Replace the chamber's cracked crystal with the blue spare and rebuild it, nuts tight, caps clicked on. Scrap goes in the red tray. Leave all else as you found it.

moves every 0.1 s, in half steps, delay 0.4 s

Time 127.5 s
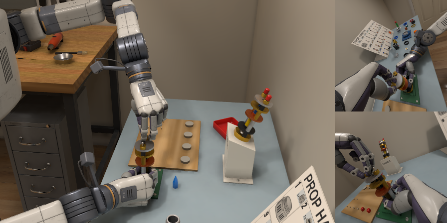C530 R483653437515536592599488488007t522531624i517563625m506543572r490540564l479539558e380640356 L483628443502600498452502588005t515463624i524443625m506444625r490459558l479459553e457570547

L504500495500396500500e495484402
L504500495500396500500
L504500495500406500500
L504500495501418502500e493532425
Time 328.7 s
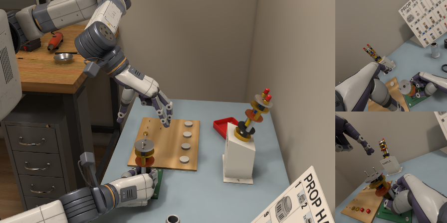C530 R483653437515536592599488488007t522531624i517563625m506543572r490540564l479539558e380638354 L483616442503600500401503512096t515513623i524396625m506394625r490460566l479461559e456560529

L501514551t500487500i500513500m500512500e499498550
L499518564t500487500i500512500m500512500
L500526579t500489500i500512500m500512500
L498534593501498502500t500490500i500512500m500512500
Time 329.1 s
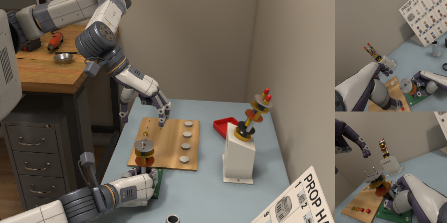C530 R483653437515536592599488488007t522531624i517563625m506543572r490540564l479539558e380638355 L482617446503600500401503512072t515497624i524410625m506409625r490460566l479461559e456560533

L498542602t500491500i500512500m500512500e486518597
L496548603t500491500i500505500m500507500e480520598
L496556598t500492500i500505500m500505500e477528595
L497566596t500499500i500502500m500501500e474536590
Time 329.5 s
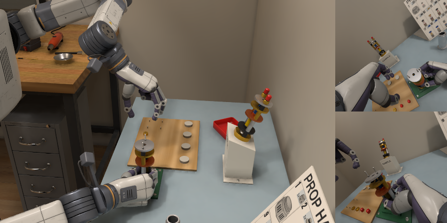C530 R483653437515536592599488488007t522531624i517563625m506543572r490540564l479539558e380638355 L481621461503600500401503512041t515482624i524426625m506425625r490460566l479461559e455562547

L500574583t501496499i500506499m500505499r500500499l500499499e475540575
L500580570t500499500i500501500m500501500r500500501l500500501e479544560
L499580552t501493499i500503499m500503499r500500499l500500499e485544541
L501572533t500499500i499500500m501500500r500500501l500500501
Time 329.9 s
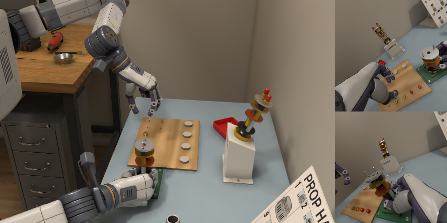C530 R483653437515536592599488488007t522531624i517563625m506543572r490540564l479539558e380638354 L480632481502600500401502512025t515473624i524434625m506433625r490460566l479461559e451567566

Re497510508 L503564519t500494498i499503499m500504499r500500499l500500499
L504550507t499502501i500498501m500499501r500500501l500500501
L504536503
L504522498
